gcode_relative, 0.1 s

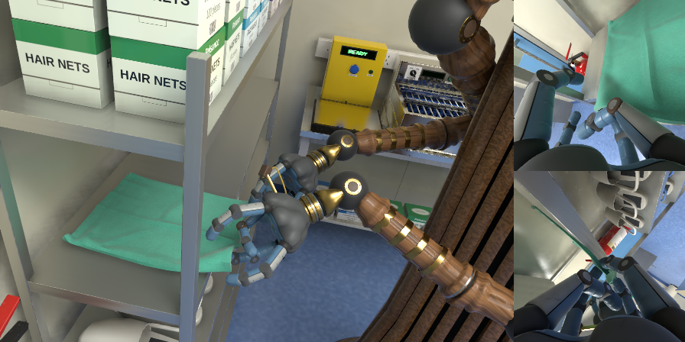R 342 -411 966, 91 -5 -41, 5 100 0, 1, tips 0 34 122, 13 -1 179, 0 54 179, -5 0 173. L 511 -281 998, 88 -24 -40, -26 -97 0, 18, tips 0 -34 122, 52 0 179, 0 -72 179, -15 0 179. Camera 857 203 1571, -54 -65 -54, -81 57 12

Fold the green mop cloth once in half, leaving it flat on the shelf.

T1 G91 G1 X0.0 Y0.0 Z0.0 A0.0 B0.0 C0.0 S1.0
T2 G91 G1 X-0.4 Y0.3 Z-0.8 A0.0 B0.0 C-0.7 S18.2
